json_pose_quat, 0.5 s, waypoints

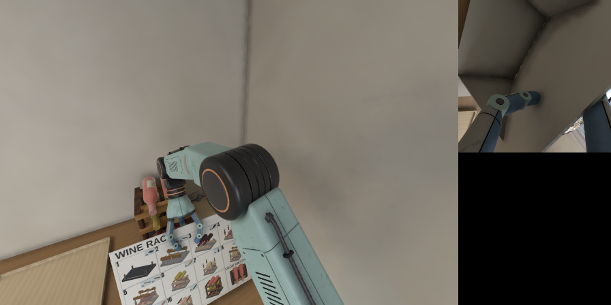R 434 129 241, -50 1 -87, -87 1 50, 26, tips 0 0 142, 28 13 147, -28 13 147. Base. Camera 50 169 743, 80 -41 -44, -45 -89 0
{"arm": {"position": [0.434, 0.129, 0.241], "rotation": [0.182, 0.680, -0.686, -0.184], "gripper": 0.026, "thumb": [0.000, 0.000, 0.142], "index": [0.028, 0.013, 0.147], "middle": [-0.028, 0.013, 0.147]}, "base": [0.000, 0.000, 0.000]}

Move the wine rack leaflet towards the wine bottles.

{"arm": {"position": [0.453, 0.129, 0.222], "rotation": [0.183, 0.680, -0.686, -0.185], "gripper": 0.027, "thumb": [0.000, 0.012, 0.135], "index": [0.026, 0.002, 0.144], "middle": [-0.026, 0.002, 0.144]}}
